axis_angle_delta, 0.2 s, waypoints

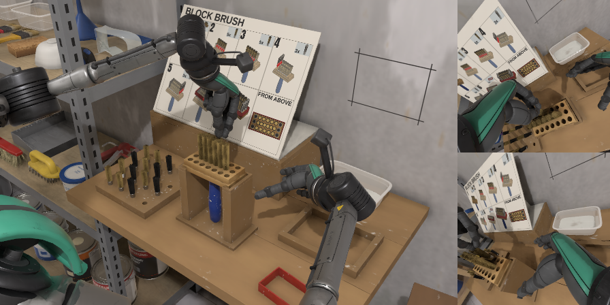R 615 -166 146, -19 86 -47, 98 13 -17, 96, tips 15 -12 123, 21 106 124, 4 106 125, -12 107 122, -28 104 102. L 600 -40 232, -19 -1 -98, -98 -11 19, 0, tips 15 -43 124, 23 -50 125, 6 -50 125, -10 -41 57, -22 -41 51. Base. Camera -27 -575 692, 66 54 -53, 63 -78 -1

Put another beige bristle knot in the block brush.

right position: 0.0 0.0 0.0; rotation: -1.00 0.03 0.01 0.6; thumb: 0.0 0.0 0.0; index: 0.0 0.0 0.0; middle: 0.0 0.0 0.0; ring: 0.0 0.0 0.0; little: 0.0 0.0 0.0
left position: 0.0 1.7 0.5; rotation: -0.34 -0.68 -0.65 0.4; gripper: 0.0; thumb: 0.1 -1.0 -0.4; index: -0.1 0.5 -0.2; middle: -0.1 0.3 -0.3; ring: -0.1 0.0 -0.1; little: 0.0 -0.1 -0.1
base: 0.0 0.0 0.0
